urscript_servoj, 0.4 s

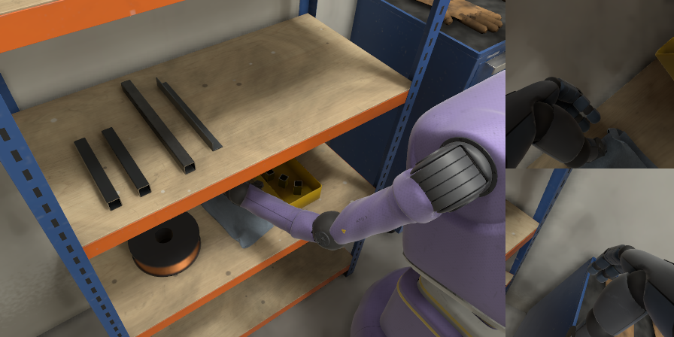R joints 135 27 -73 88 -101 107 -115, 583 -144 1124, 0 0 -100, 99 -14 0, 83, tips 17 -11 104, 26 92 107, 7 92 107. L joints 40 19 7 54 57 -24 -47, 708 424 561, 45 -2 -89, -89 1 -45, 20, tips 16 -23 106, 26 -58 107, 7 -58 107. Torso joints 158. Camera -102 840 1596, 56 -38 -74, -55 -83 0
servoj([2.3485, 0.4772, -1.2735, 1.5363, -1.7591, 1.8657, -2.0121]) # right
rq_move(0) # right
set_thumb([0.017, -0.011, 0.104]) # right
set_index([0.026, 0.092, 0.107]) # right
set_middle([0.007, 0.092, 0.107]) # right
servoj([0.6991, 0.3259, 0.1229, 0.9410, 0.9863, -0.4200, -0.8230]) # left
rq_move(195) # left
set_thumb([0.016, -0.023, 0.106]) # left
set_index([0.026, -0.058, 0.107]) # left
set_middle([0.007, -0.058, 0.107]) # left
set_torso([0.158])

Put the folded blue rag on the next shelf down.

servoj([0.5165, 0.3319, 0.2322, 1.2857, 0.8111, -0.5779, -0.6133]) # left
rq_move(151) # left
set_thumb([0.016, -0.016, 0.106]) # left
set_index([0.026, -0.065, 0.107]) # left
set_middle([0.007, -0.065, 0.107]) # left
